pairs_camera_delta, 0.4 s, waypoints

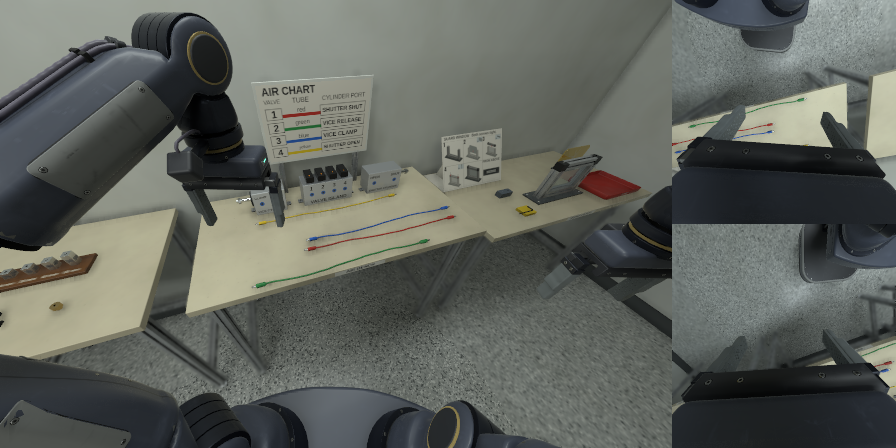R 409 111 370, 0 73 68, -100 -2 2, 110. L -156 -10 385, 0 73 68, -100 -2 2, 110. Base. Camera 665, 0 -73 -68

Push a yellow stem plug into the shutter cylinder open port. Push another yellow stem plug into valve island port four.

R: position x=+3 y=+0 z=+2 rotation rx=-0.1 ry=-0.1 rz=+0.1 | L: position x=+3 y=-1 z=+2 rotation rx=-0.1 ry=-0.1 rz=+0.1 | base forward=+53 left=-47 turn_left=+4.4
